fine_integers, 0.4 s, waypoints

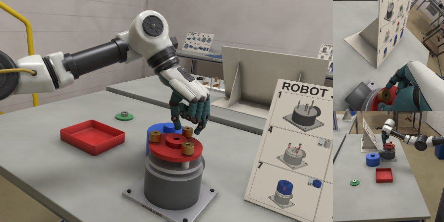R 565 -620 157, 0 1 -100, 25 -97 -1, 17, tips 15 24 124, 15 70 125, 6 43 74, -10 40 66, -21 39 60. Base. Camera 79 -900 387, 77 54 -33, 60 -80 8
56537,-61988,15725,-31092,-3988,-76,1721,1540,2428,12418,1478,6972,12532,621,4325,7388,-963,4045,6605,-2136,3900,5950,0,0,0

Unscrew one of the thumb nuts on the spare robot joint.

56529,-61993,15719,-31088,-4001,-72,722,1572,3139,12290,1578,5988,12420,586,4361,7328,-966,4049,6506,-2122,3895,5949,0,-3,2
